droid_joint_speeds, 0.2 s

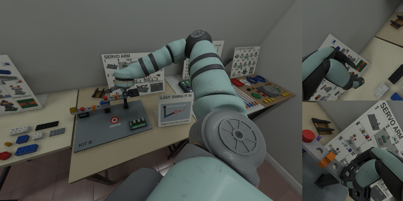R joints 105 72 -108 117 -149 81 -102, 524 -274 936, -1 -8 -100, 92 -39 2, 23, tips 12 18 104, 18 53 105, 3 54 105. L joints 88 50 -57 63 104 -75 23, 688 191 1056, 3 0 -100, -88 48 -3, 18, tips 13 -18 104, 13 -61 105, 5 -37 62. Torso joints 231. Base. Head -44 41. Camera 128 -58 1354, 44 -52 -73, -68 -72 10

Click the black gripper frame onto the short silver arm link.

[-0.02, -0.06, -0.02, -0.02, -0.05, 0.03, 0.02, 0.90, 0.000, 0.000, 0.000, 0.000, 0.000, 0.000, 0.000, 0.000, 0.000, 0.00, 0.00, 0.00, 0.00, 0.00, 0.00, 0.00, 0.78, 0.000, 0.000, 0.000, 0.000, 0.000, 0.000, 0.000, 0.000, 0.000, 0.000, 0.000, 0.000, 0.00, 0.00, 0.00]
